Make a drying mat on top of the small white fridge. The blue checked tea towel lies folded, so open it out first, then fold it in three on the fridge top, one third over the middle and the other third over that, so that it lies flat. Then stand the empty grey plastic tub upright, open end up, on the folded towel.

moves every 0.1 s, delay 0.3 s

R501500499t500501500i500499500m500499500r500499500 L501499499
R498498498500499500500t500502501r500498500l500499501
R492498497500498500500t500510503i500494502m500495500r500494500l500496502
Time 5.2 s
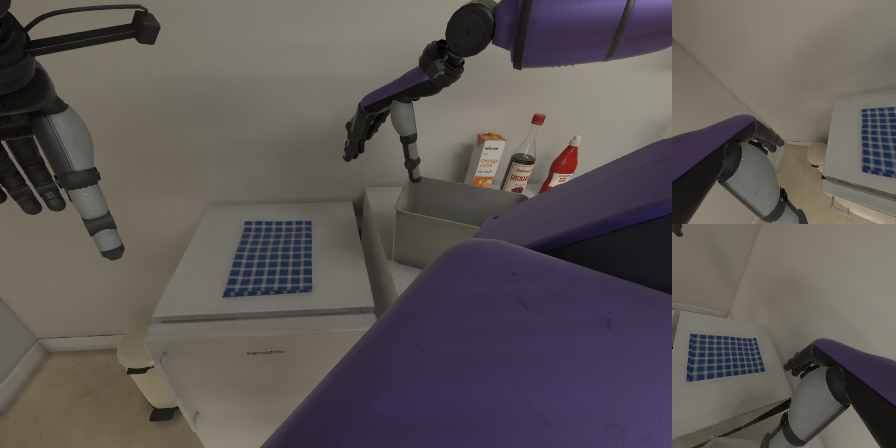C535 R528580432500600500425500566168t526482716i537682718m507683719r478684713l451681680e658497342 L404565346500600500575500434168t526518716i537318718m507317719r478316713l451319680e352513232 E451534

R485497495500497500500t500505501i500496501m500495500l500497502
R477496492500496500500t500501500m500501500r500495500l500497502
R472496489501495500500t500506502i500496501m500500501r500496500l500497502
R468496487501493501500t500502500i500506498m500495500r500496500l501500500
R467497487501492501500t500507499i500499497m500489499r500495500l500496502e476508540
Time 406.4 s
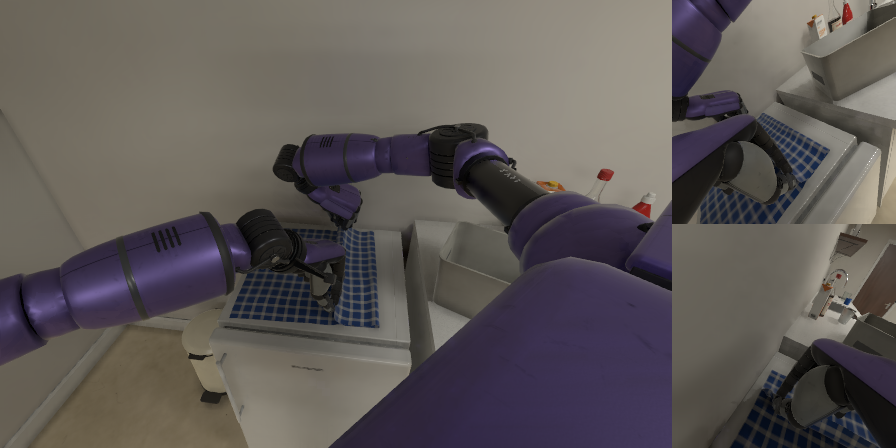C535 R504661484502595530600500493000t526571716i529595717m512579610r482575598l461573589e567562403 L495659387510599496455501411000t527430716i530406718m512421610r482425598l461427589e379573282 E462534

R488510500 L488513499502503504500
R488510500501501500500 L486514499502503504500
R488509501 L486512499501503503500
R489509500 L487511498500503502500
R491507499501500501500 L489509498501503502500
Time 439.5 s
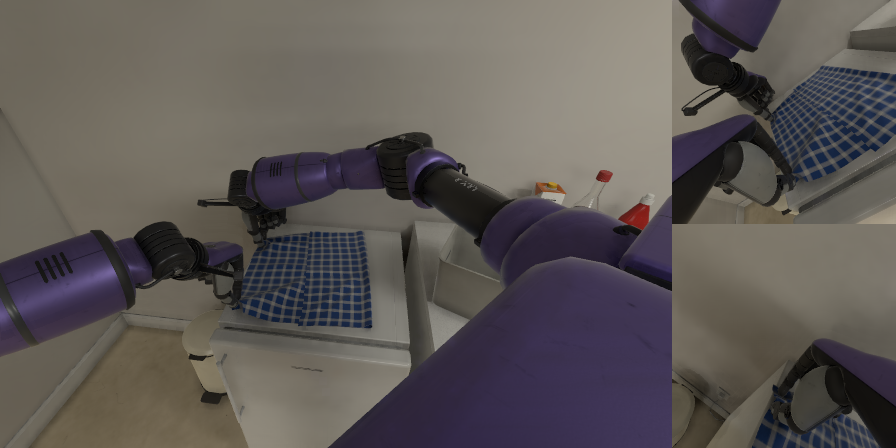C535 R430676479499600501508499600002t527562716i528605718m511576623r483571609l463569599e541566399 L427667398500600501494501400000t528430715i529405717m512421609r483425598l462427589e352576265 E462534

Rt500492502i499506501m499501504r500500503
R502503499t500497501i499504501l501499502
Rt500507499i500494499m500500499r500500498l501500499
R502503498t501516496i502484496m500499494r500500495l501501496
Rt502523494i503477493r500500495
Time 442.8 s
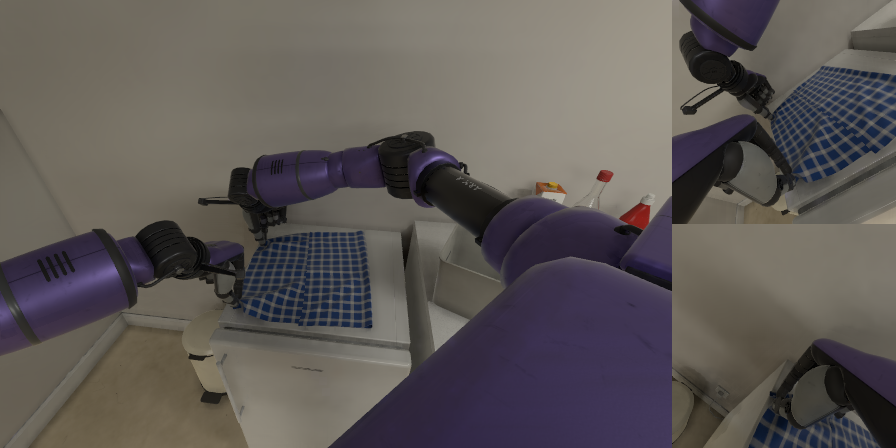C535 R432674479501600500507500600000t528570716i529595718m512579610r482575598l462573589e543565399 L428666398500600500495500400000t528430715i529405717m512421609r483425598l462427589e353576265 E462534

R513482501499498502500e504497501 L514489501500499502500
R515482501499498503500 L516487500500499502500
R514482502499499503500 L517486499500500503500
R516484502499499503500 L517487499500500503500
R516485501499499503500 L517487501500499503500
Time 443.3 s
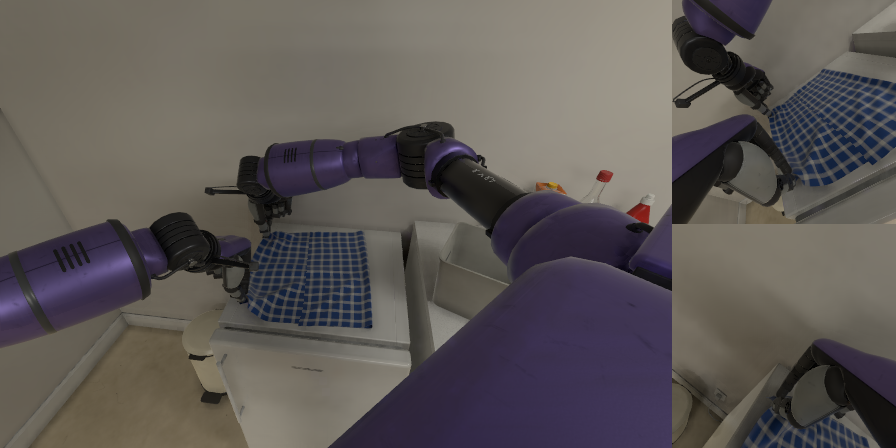C535 R437665479497600501503500600000t528570716i529595718m512579609r482575598l462573589e553560402 L434661399498600500497500400000t528430715i529405717m512421609r483425598l462427589e357573269 E462534

R516486500499499503500 L516486501500499503500
R515485500499499503500 L517486500500500503500
R515485501499500503500 L516486500500500503500
R515485501499500503500e506499500 L515485500
R516486502499499503500 L516485500500500502500
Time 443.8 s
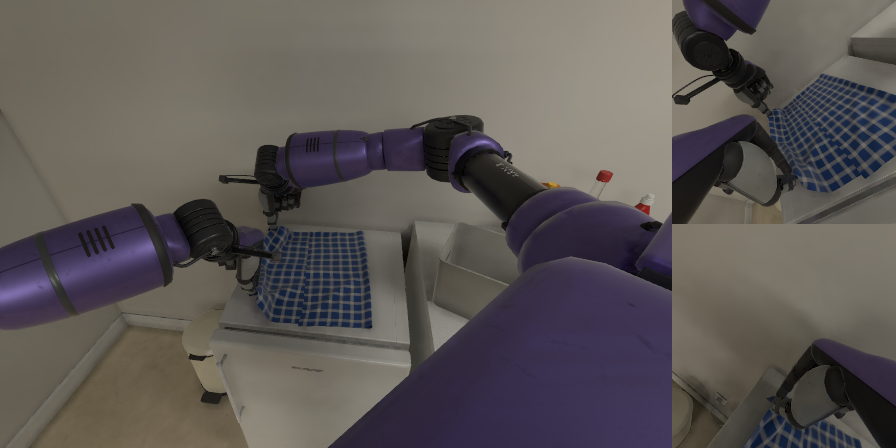C535 R444657480491600501502499600000t528570716i529595718m512579609r482575598l462573589e567557403 L442655400493600500499500400000t528430715i529405717m512421609r483425598l462427589e364567275 E462534

R516486502499499503500 L516486498500500502500
R516486501498500503500 L517487498500500502500
R517487500499500503500 L518487499500500503500
R518488500499500503500 L518487500
R517489500499500503500 L519487500500500502500
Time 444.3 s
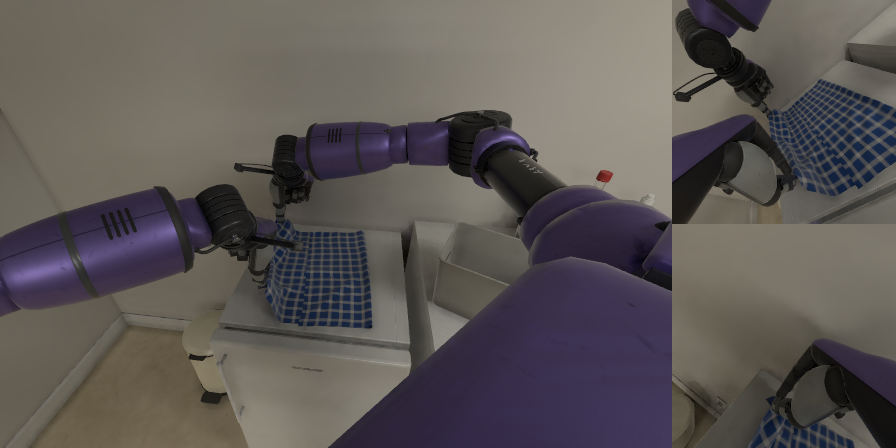C535 R451650481485599501501499600000t528570716i529595718m512579609r482575598l462573589e577555403 L449648400490599500499500400000t528430715i529405717m512421609r483425598l462427589e369563278 E462534

R517488501499500503500e506499499 L518487500500500502500
R516488500499500503500 L518487500500500502500e517500508
R517488499499500502500 L518487500500500502500
R518491498499500502500 L520490498
R515490500e503499499 L518489499501501501500
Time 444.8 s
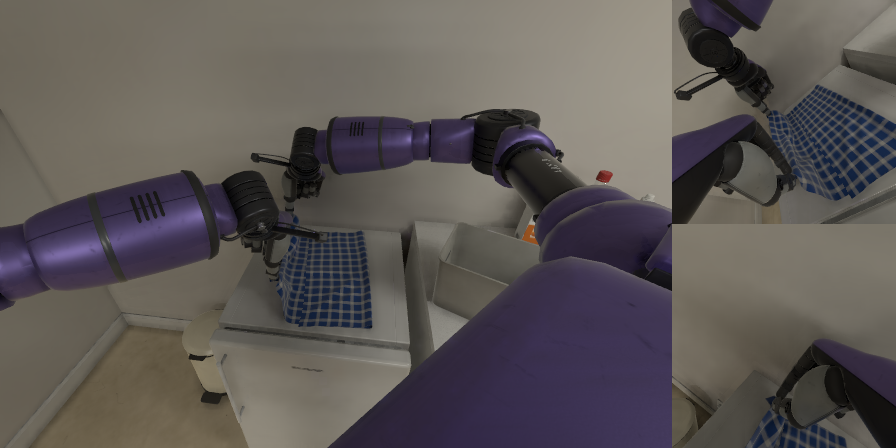C535 R460643482478598501501500600000t528570716i529595718m512579609r482575598l462573589e593553401 L459641401486599500500500400000t528430715i529405717m512421609r483425598l462427589e379557284 E462534

R514492498499500502500 L516491498501501502500
R511494498 L511493498
R508497499 L508497499
R505499500
hold
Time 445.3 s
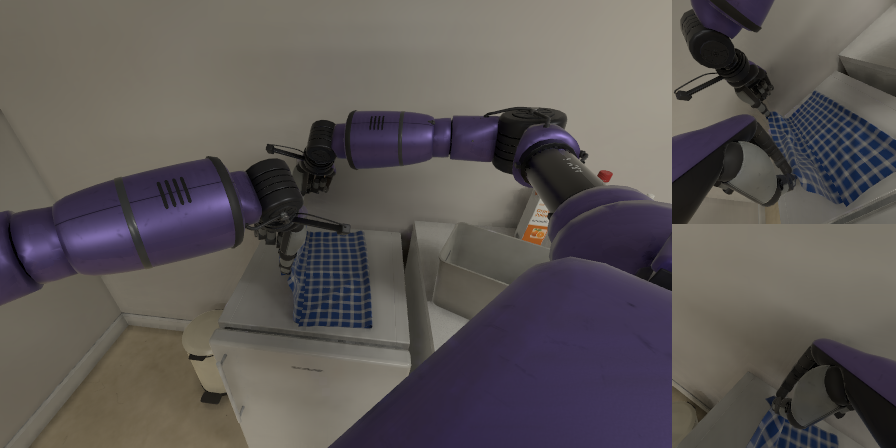C535 R467639482474597500501500600000t528570716i529595718m512579609r482575598l462573589e602552399 L467636401483598500499500400000t528430715i529405717m512421609r483425598l462427589e386554287 E462534

hold
R500498499500500500500
L501499498
R501499499
L501499499500499500500
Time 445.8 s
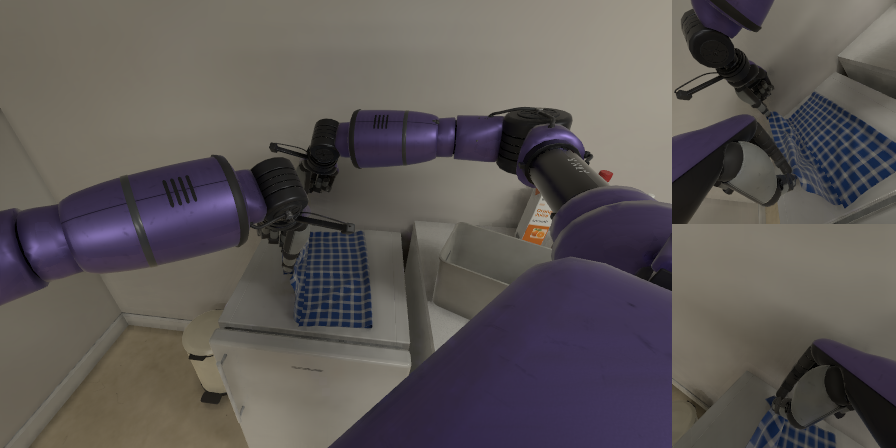C535 R468639482475597500501501600000t528570716i529595718m512579609r482575598l462573589e603552399 L468636401483599500499500400000t528430715i529405717m512421609r483425598l462427589e387554287 E462534

hold
hold
hold
hold
hold
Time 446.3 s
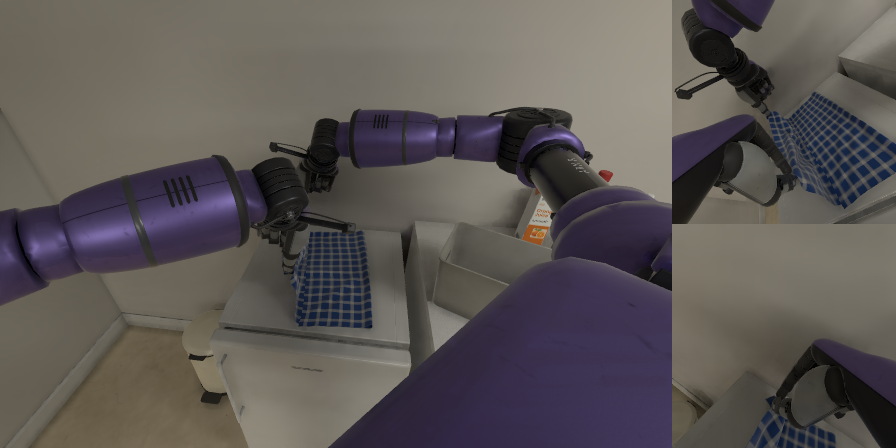C535 R468639482475597500501501600000t528570716i529595718m512579609r482575598l462573589e603552399 L468636401483599500500500400000t528430715i529405717m512421609r483425598l462427589e387554287 E462534

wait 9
R504500499500500501500 L503500498
R507501498 L506502499
R511502498500500502500 L509504499
R513503499500499502500 L512505499500501499500
R516505500500499502500 L515507499
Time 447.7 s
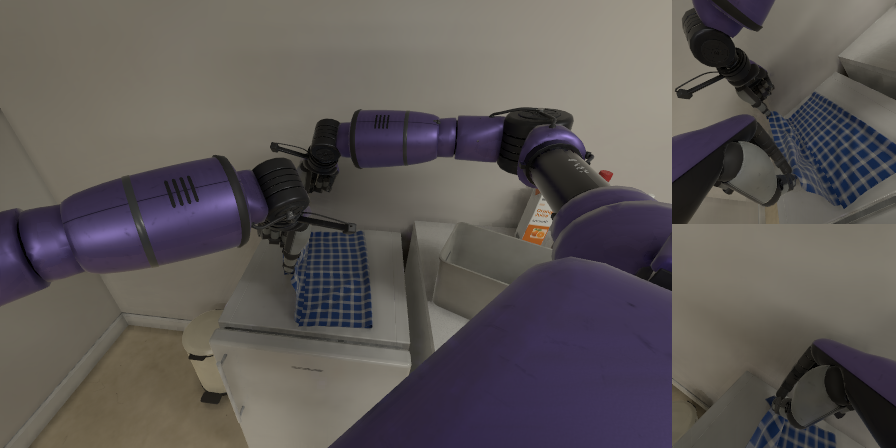C535 R469639482474597500501501600000t528570716i529595718m512579609r482575598l462573589e604552399 L469636401483599500500500400000t528430715i529405717m512421609r483425598l462427589e388554287 E462534

R516506500500500503500 L517508499500500499500
R518506499500500503500 L517509499500500498500
R519506499500500503500e503504499 L516508499501501498500
R518506499500500503500 L516508498501501497500e505518501
R517507499 L516508498501501497500
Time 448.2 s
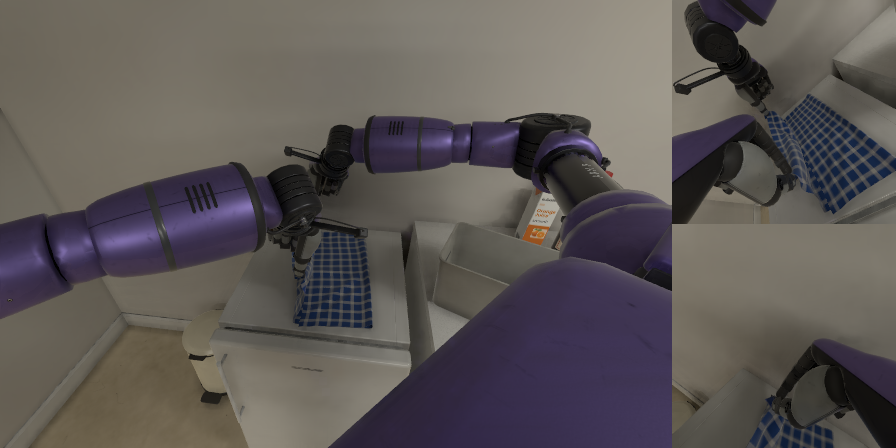C535 R477642482470595500500500600000t528570716i529595718m512579609r482575598l462573589e613555395 L477641401485599499499499400000t528430715i529405717m512421609r483425598l462427589e393557289 E462534

R518509499499500502500 L516510498500501497500
R516509499 L516509500501502497500
R517509499500500502500 L515509499501502496500
R516508498500500502500 L515509498501501496500
R516509498 L515509498500501495500
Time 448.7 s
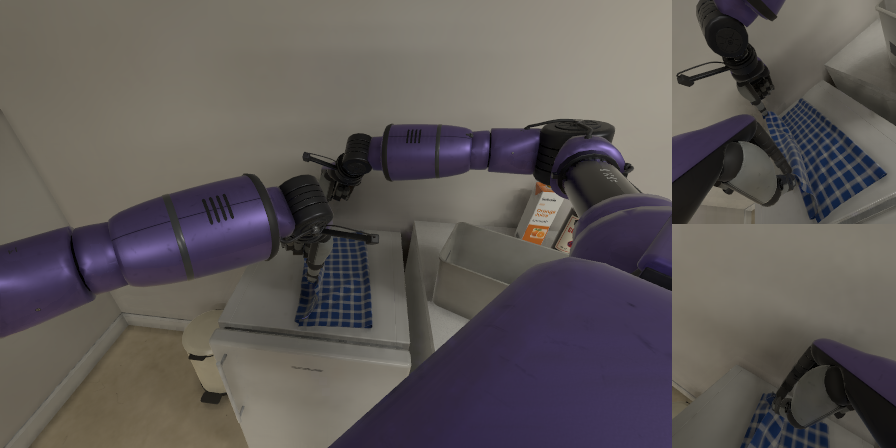C535 R485647482466594500500500600000t528570716i529595718m512579609r482575598l462573589e622557392 L485646401490599500497499400000t528430715i529405717m512421609r483425598l462427589e397562290 E462534

R516510499499501501500 L515510498500502495500
R515511499500501502500 L514510498501502496500
R515510499500500502500 L513511498501502496500
R516510498 L514511498500502495500
R515510499500500501500 L514511498500501495500
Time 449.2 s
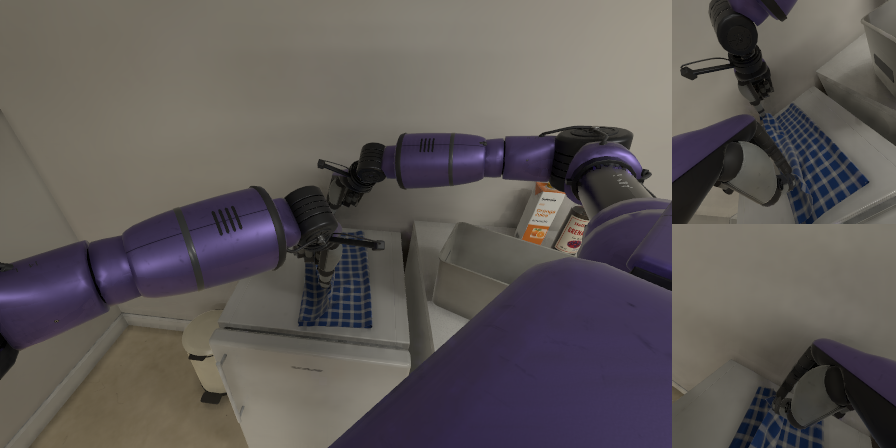C535 R493652482463593500501500600000t528570716i529595718m512579609r482575598l462573589e630559388 L494652401497600499494499400000t528430715i529405717m512421609r483425598l462427589e399567290 E462534

R513510499e494502503 L512510498501501495500
R511509498500500501500 L511509498501502495500e499519497
R508505498 L508507499
R507505498 L504505499500500498500
L503501500500500498500
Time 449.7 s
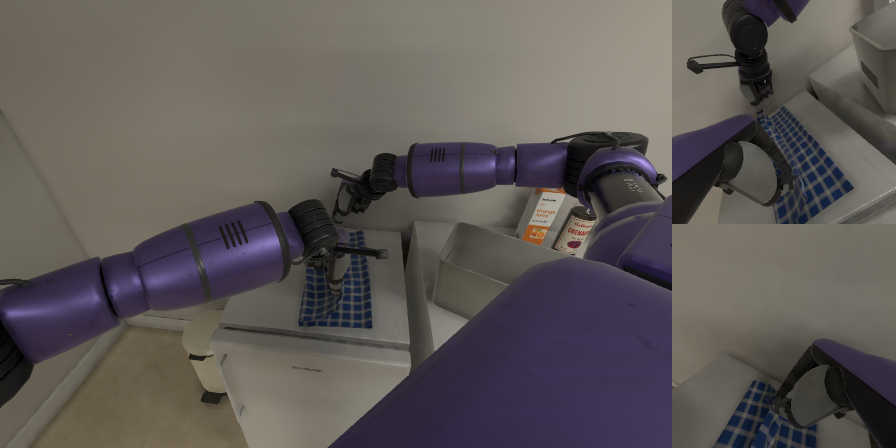C535 R500658482461592500500500600000t528570716i529595718m512579609r482575598l462573589e634560385 L500658401504600499491499400000t528430715i529405717m512421609r483425598l462427589e400573289 E462534

hold
hold
L500499498501500500500
hold
hold
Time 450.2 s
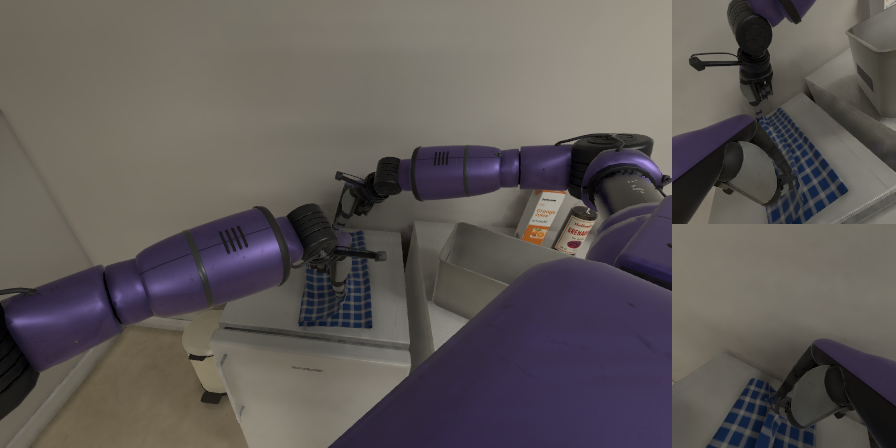C535 R502660482461592500500500600000t528570716i529595718m512579609r482575598l462573589e636561384 L502659401507600498490499401000t528430715i529405717m512421609r483425598l462427589e400576289 E462534

hold
R501499499
hold
hold
hold
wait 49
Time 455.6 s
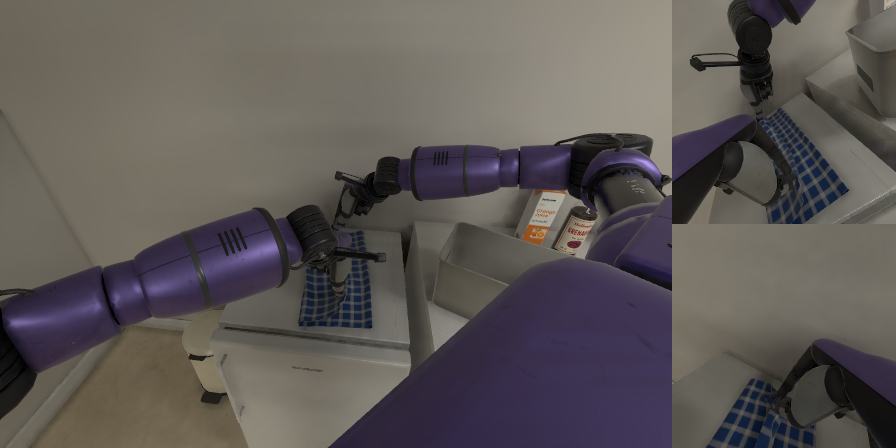C535 R502660482461592500500500600000t528570716i529595718m512579609r482575598l462573589e635561385 L502659401507600499490500401000t528430715i529405717m512421609r483425598l462427589e399576289 E462534

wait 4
R502500499500500501500 L502501499500500499500
R504502499 L503503499500501498500
R506505499500500502500 L504505498500501498500
R508507498 L506506498500502497500
R510508497500500502500 L508508498500502496500
R511509497 L509510498500502496500
R511509498 L510511498500502496500
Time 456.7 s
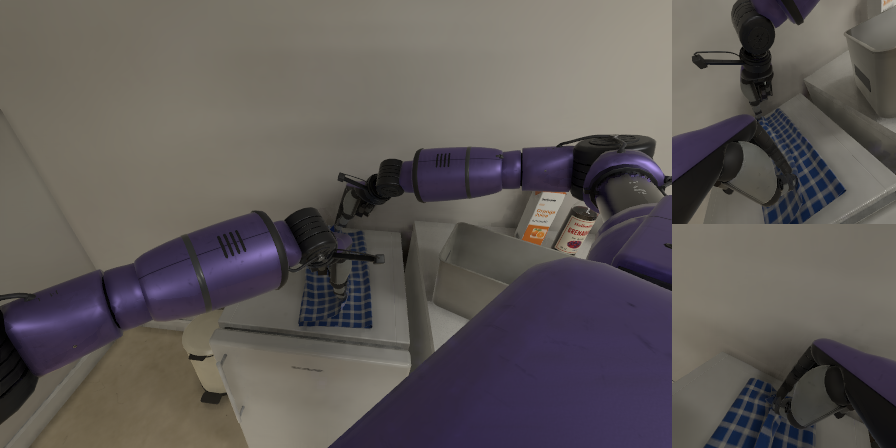C535 R504662482459591500500500600000t528570716i529595718m512579609r482575598l462573589e637561383 L504662401510599498488500401000t528430715i529405717m512421609r483425598l462427589e399578288 E462534

R511508499500501501500 L510510498500502496500
R511509498 L510509498500502496500
R511510498 L510509498500502496500
R510508498 L510509498500502496500
R509507498 L508507498500502496500
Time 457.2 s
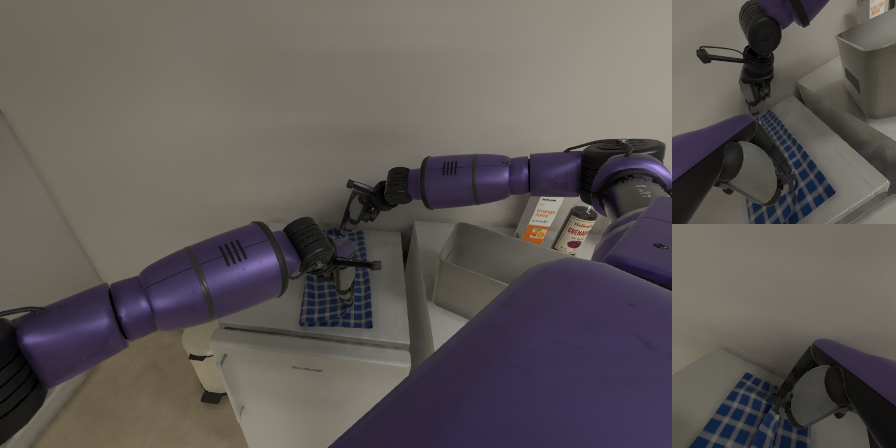C535 R509667482458591500501500600000t528570716i529595718m512579609r482575598l462573589e641563381 L509667400517599496483499401000t528430715i529405717m512421609r483425598l462427589e400583288 E462534

R508505498500500500500 L506505498
R506503499 L504503498501500498500
R503501499
hold
hold
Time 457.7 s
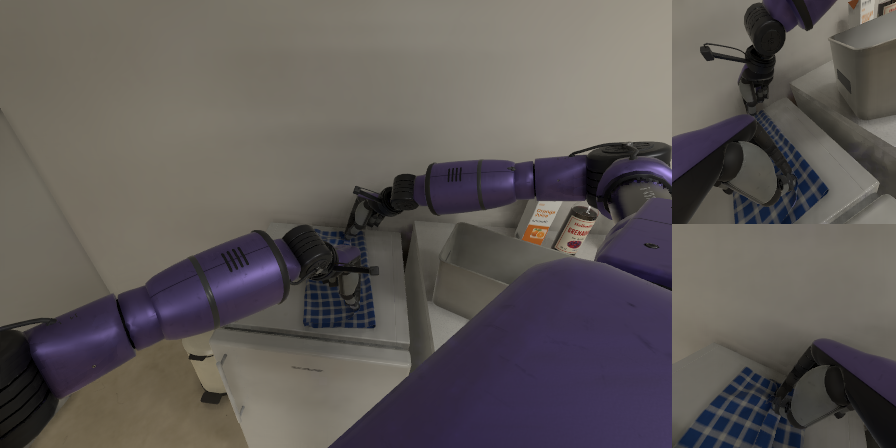C535 R513671481457590500501500600000t528570716i529595718m512579609r482575598l462573589e642563380 L513671400521598495480499402000t528430715i529405717m512421609r483425598l462427589e401587287 E462534

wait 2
Rt502525490l500501500
Rt501517494i503483494m500499503r500499503l501499503
Rt500502499i501497499m499498512r500498507l501499506
Rt499491501i499508501m499500513r500496514l502496512 L501499499
R501499499t498489502i498509502m499499514l501498506
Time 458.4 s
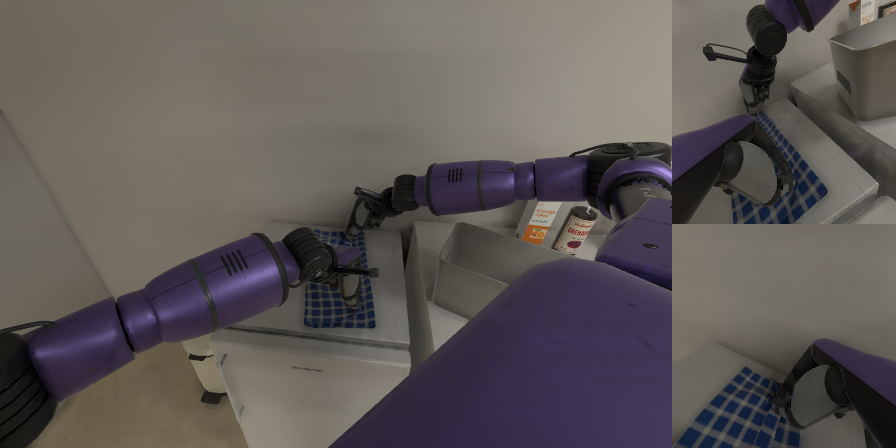C535 R513671481457590500501500600000t528570716i529595718m512578609r482575598l461573589e643563380 L514672400522597496481500402000t528430715i529405717m512421609r483425598l462427589e401588287 E462534

Ri498509502m500499509r500499508l500499503
Rt500494501i499506501r500500504l500500503
Rt500491500i499509500m500500502
hold
Rl501499502
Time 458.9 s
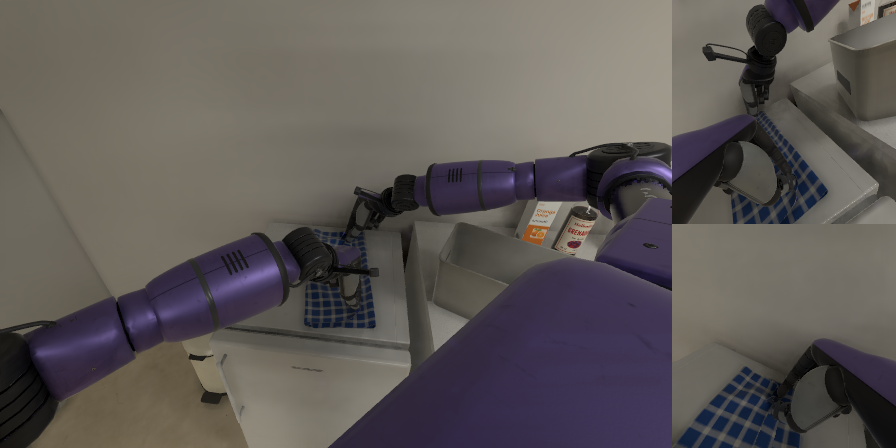C535 R513671481457590500501500600005t526559718i527605720m511576629r482570614l462570600e643563380 L514671400522597496481500402000t528430715i529405717m512421609r483425598l462427589e401588287 E462534

hold
hold
Rt500497500i499503500
Rt500491500i499509500
hold
Ri500506500
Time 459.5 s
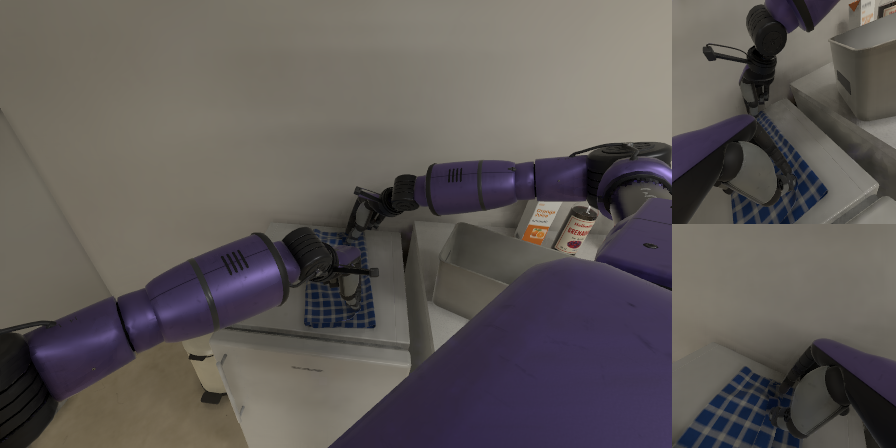C535 R513671481457590500501500600017t526551718i527612720m511576630r482570616l463568604e643563380 L514671400522597496481500402000t528430715i529405717m512421609r483425598l462427589e401588287 E462534

hold
hold
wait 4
R500494498500500499500
R499489498500500497500
R497484497500500495500e483495512
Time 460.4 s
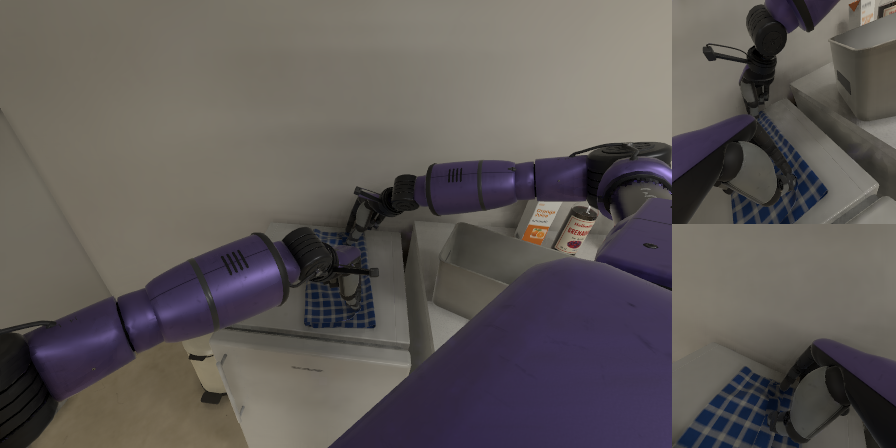C535 R513671481457590500501500600030t526543718i527621720m511576630r482570616l463568604e643563380 L514671400522597496481500402000t528430715i529405717m512421609r483425598l462427589e401588287 E462534

R495483496500499493500
R493486496500499491500
R492492496499500489500
R490496496499500488500
R487497496499499487500
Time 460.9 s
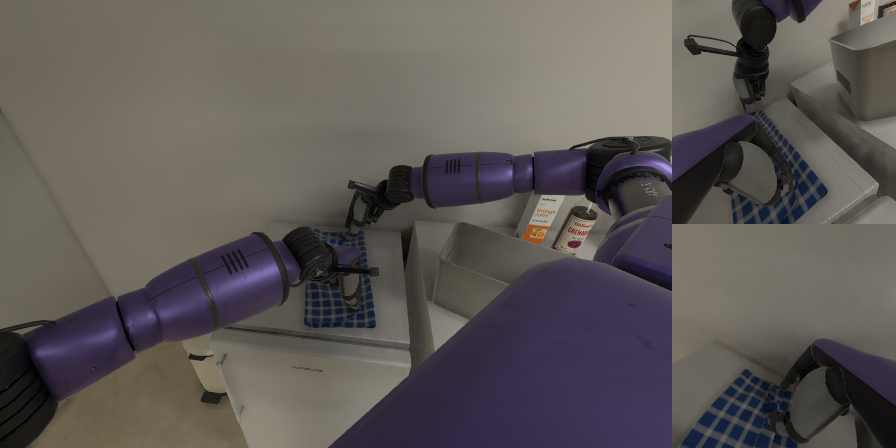C535 R512664480466594501501499600030t526543718i527621720m511576630r482570616l463568604e640560382 L514671400522597496481500402000t528430715i529405717m512421609r483425598l462427589e401588287 E462534

R486497495499499487500
R485497495498499486500
R484498495498499485500
R483497495498499485500
R483498495498499486500
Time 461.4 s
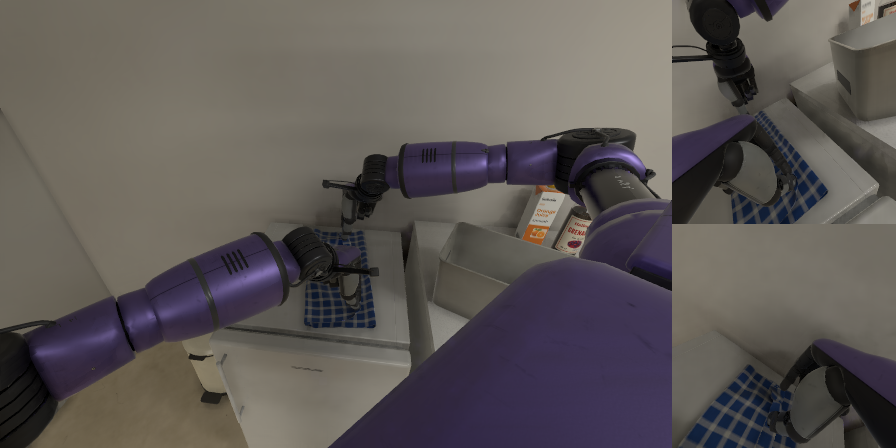C535 R507663479485599499501501600030t526543718i527621720m511576630r482570616l463568604e630559388 L514671400522597496481500402000t528430715i529405717m512421609r483425598l462427589e401588287 E462534

R484498495498499487500e444496519
R488499496499499489500
R491498497500499492500
R496499497
hold
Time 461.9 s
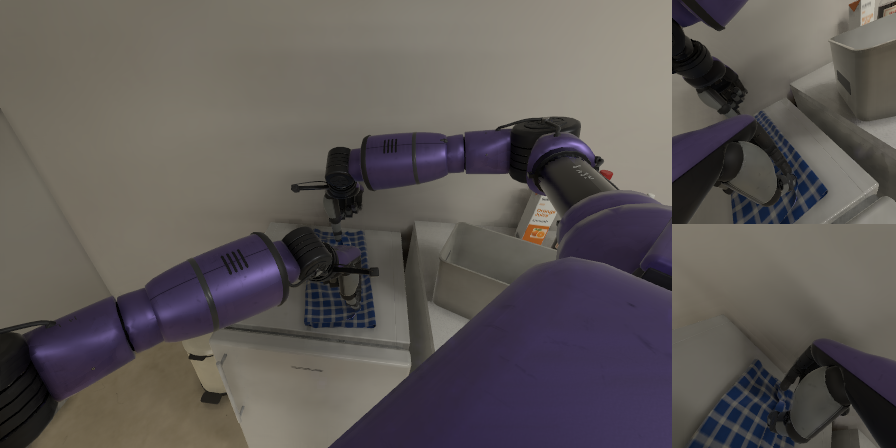C535 R500663477510599495501505600030t526543718i527621720m511576630r482570616l463568604e606556398 L514671400523597496481500402000t528430715i529405717m512421609r483425598l462427589e401588287 E462534

hold
hold
hold
hold
R502499498500498500500i499501500
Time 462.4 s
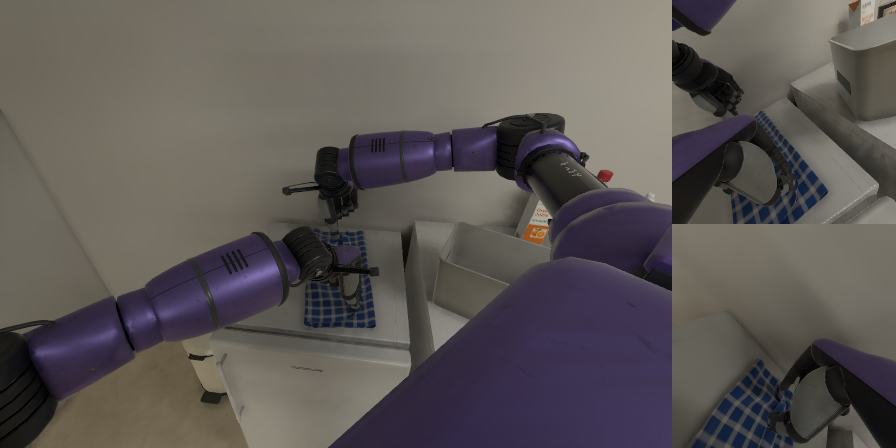C535 R499663476514599495500505600030t526543718i527621720m511576630r482570616l463568604e602555399 L514671400522597496481500402000t528430715i529405717m512421609r483425598l462427589e401588287 E462534

R503499497499496500500t500498500i499502500
R504498496499493500500
R504497495499491500500t501497500i500503500
R505497493499489500500
R507498493498488501500t500497500i500503500
R507499494498487501500
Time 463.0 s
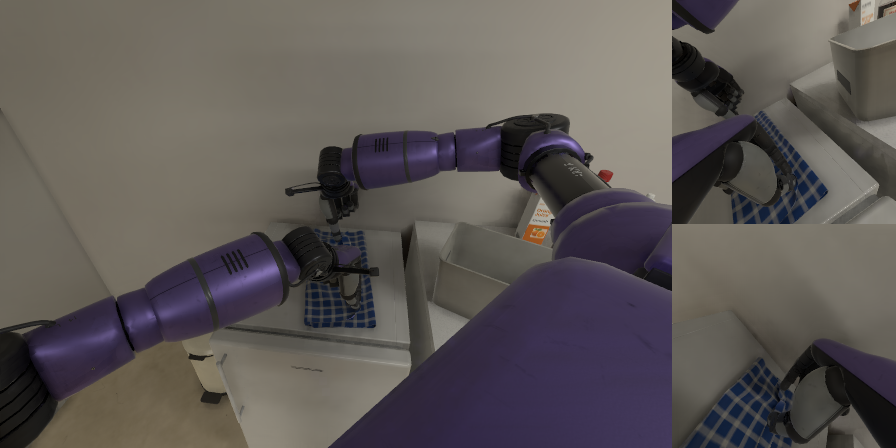C535 R500663475515599495492506600032t526541718i526622720m511576630r482570616l463568604e606555398 L514671400522597496481500402000t528430715i529405717m512421609r483425598l462427589e401588287 E462534

R507499495498487501500t500497500i500503500e503500499
R506498495498487500500
R506497496498487500500t500498500i499503500
R506498495498487500500t500498500
R506498496498488500500t500498500i500502500
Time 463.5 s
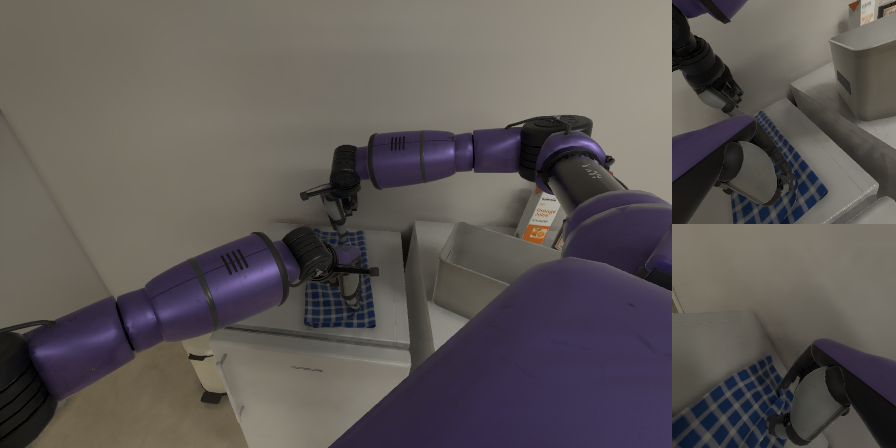C535 R503663473517598496469509595038t526537718i527627720m511576630r482570616l463568604e615554395 L514671400522597496481500402000t528430715i529405717m512421609r483425598l462427589e401588287 E462534

R506498497498488500500t500498500i500502500
R505498498498488500500
R506499498498488500500t500498500i500502500
R506500497498487500500
R507501497498487499500t500498500i500502500e491500504
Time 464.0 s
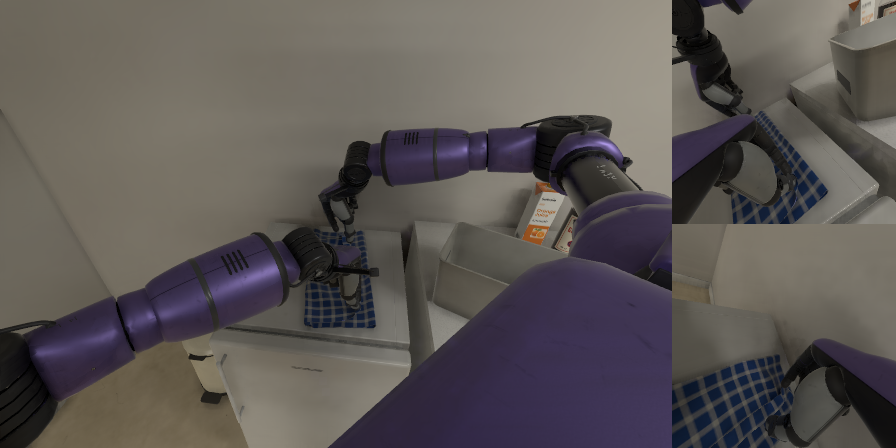C535 R506662471520598497446513583043t526534718i526630720m511576630r482570616l463568604e621554392 L514671400522597496481500402000t528430715i529405717m512421609r483425598l462427589e401588287 E462534

R506502498498486499500
R505505499497485499500t500497500i500502500
R505508499497486498500t500498500
R505511499498489499500t500498500i500502500
R505512499499493500500
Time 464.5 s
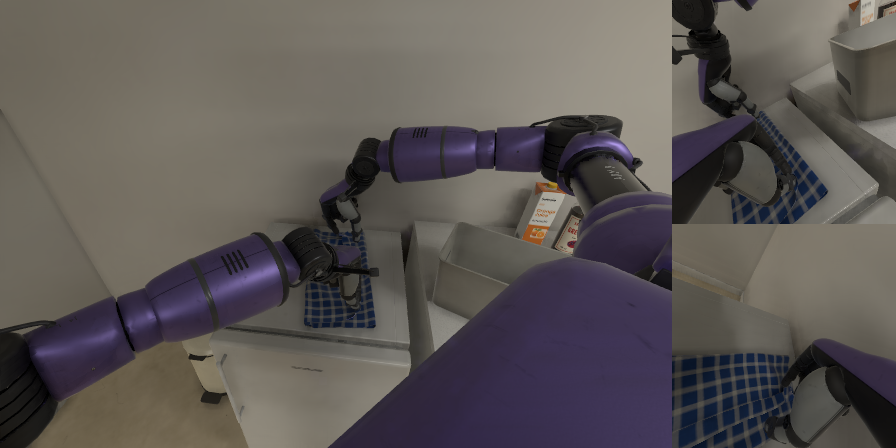C535 R508663471523597500426517565047t526532718i527633720m511576630r482570616l463568604e623554391 L514671400522597496481500402000t528430715i529405717m512421609r483425598l462427589e401588287 E462534

R505511499500497500500
R504510498
R503509498
R502507498
R501503499
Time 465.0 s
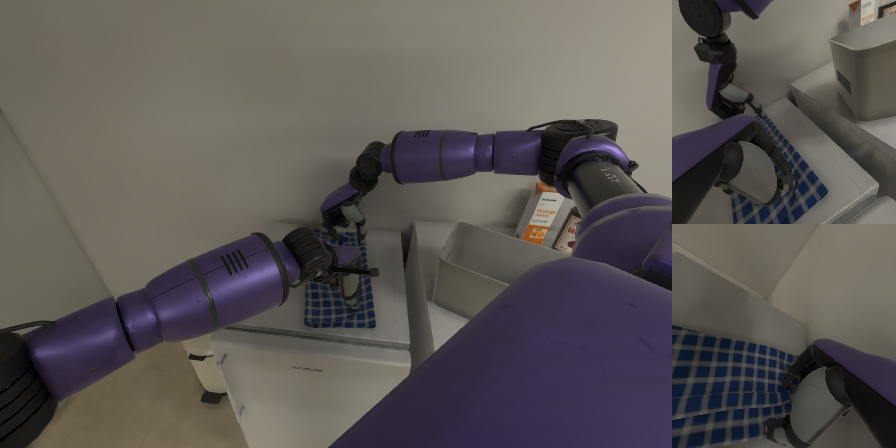C535 R511669471525597500417521552050t526529718i527635720m511576630r482570616l463568604e622556392 L514671400523597496481500402000t528430715i529405717m512421609r483425598l462427589e401588287 E462534

hold
hold
hold
hold
R502498498
R503498498
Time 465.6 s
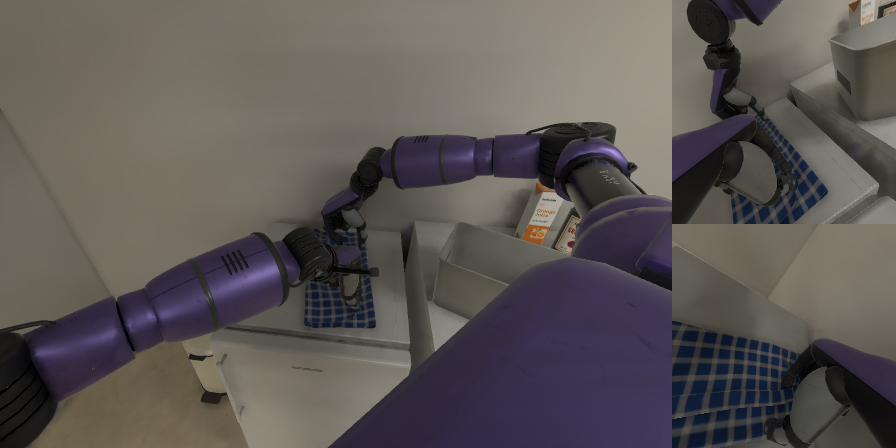C535 R511672471525597500418521553050t526529718i527635720m511576630r482570616l463568604e623558392 L514671400522597496481500402000t528430715i529405717m512421609r483425598l462427589e401588287 E462534

R504498498
R506499499
R508499499
R509499498
R509499498500499500500
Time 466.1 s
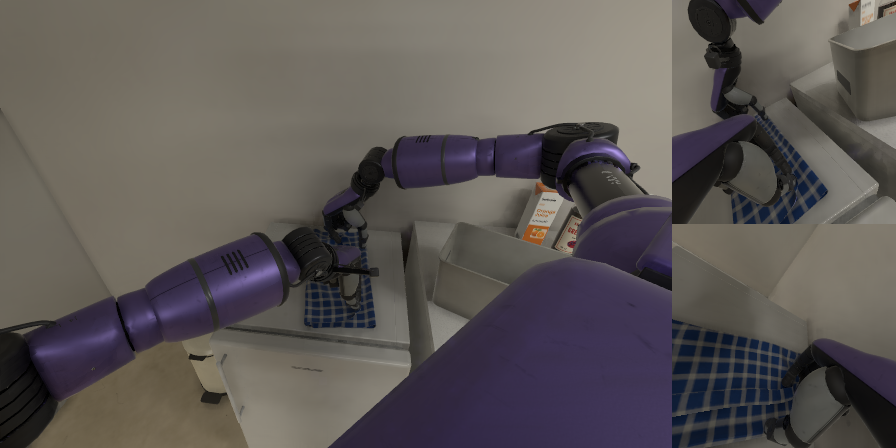C535 R512672471525597501417521553050t526529718i527635720m511576630r482570616l463568604e623557391 L514671400522597496481500402000t528430715i529405717m512421609r483425598l462427589e401588287 E462534

R509499498e490499505
R509499499
R509498499
R509497499
R509498498
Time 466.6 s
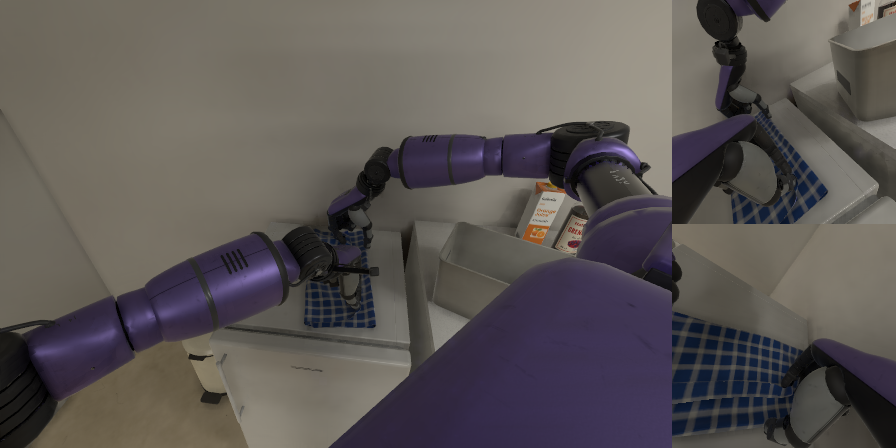C535 R517671470524597501417520552050t526529718i527635720m511576630r482570616l463568604e628556389 L514670400522597496481500402000t528430715i529405717m512421609r483425598l462427589e401587287 E462534

R509499499
R509499499
R509499498
R508499498
R508499499
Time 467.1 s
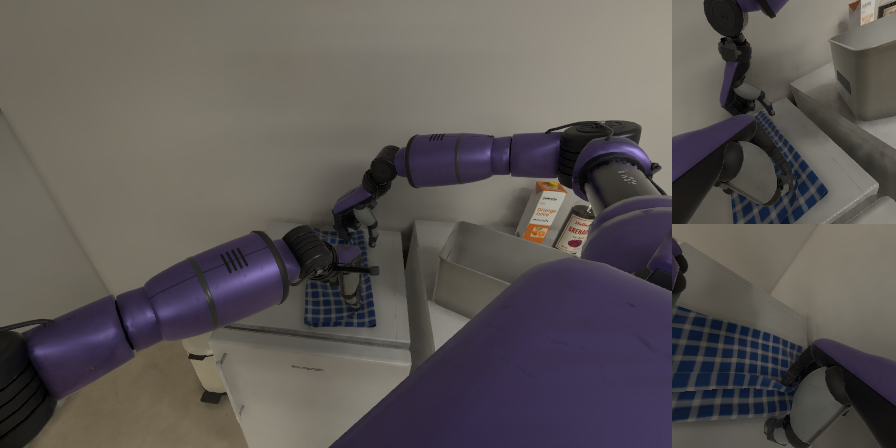C535 R521670471524597501417520552050t526529718i527635720m511576630r482570616l463568604e630556388 L514670400522597496481500402000t528430715i529405717m512421609r483425598l462427589e401587287 E462534

R507499500
R505498499
R503498499
R502498499
hold
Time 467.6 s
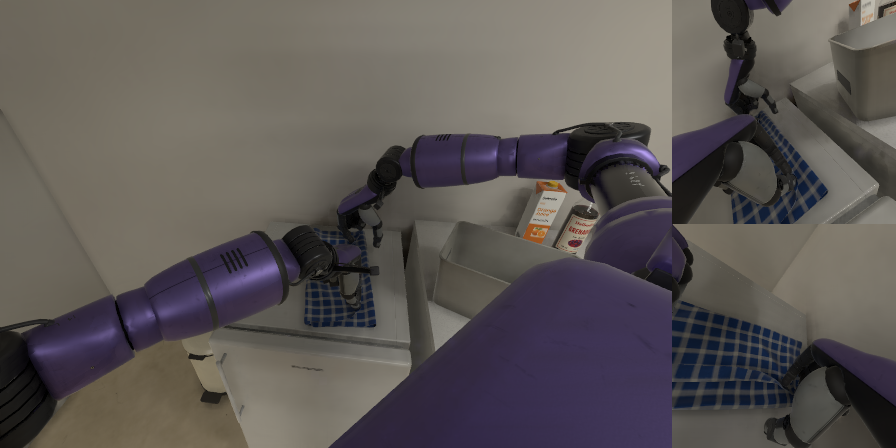C535 R525670470524597501417520552050t526529718i527635720m511576630r482570616l463568604e633556386 L514670400522597496481500402000t528430715i529405717m512421609r483425598l462427589e401587287 E462534

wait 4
Lt502477492i504522492m500500501
Lt501487496i502513496m500501503r500501503l501501503
Lt499501500i499499500m500503511r500503511l502503509
Lt498509502i498491502m499502517r500504514l502505510
Lt498511502i498490502m499501513l501502510
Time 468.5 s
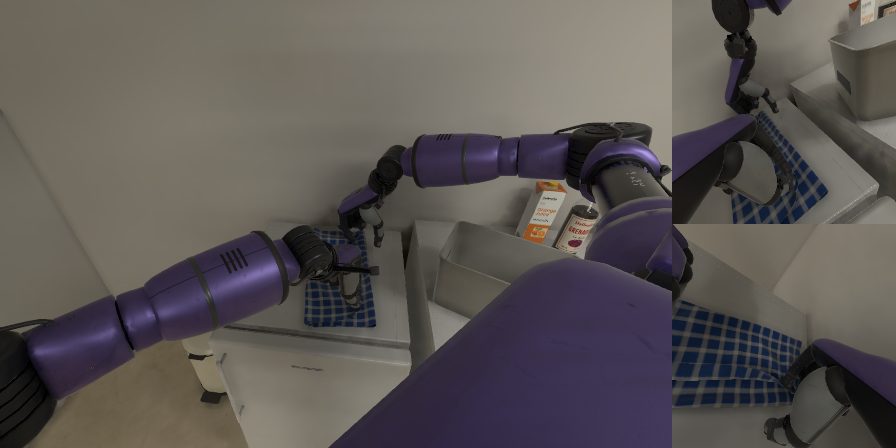C535 R525670471525597501417521552050t526529718i527635720m511576630r482570616l463568604e633556386 L514670400522597496481500402000t528430716i529405718m512421611r483425599l462428590e401587287 E462534

Lt499508502m499500509r500502505l500501506
Lt500507500i499494500r500500503
Lt501509500i499492500
hold
Lt500504500m500500499
